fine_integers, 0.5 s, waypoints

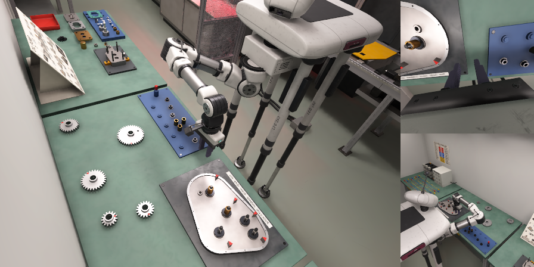R 579 183 88, 1 0 -100, 11 -99 0, 32. Base. Camera 1008 650 832, -44 -53 -72, -84 53 13
57923,18279,8815,31350,1806,134,3186,0,0,0

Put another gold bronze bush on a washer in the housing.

53833,-2051,8438,31320,980,-40,3186,-6,-16,0
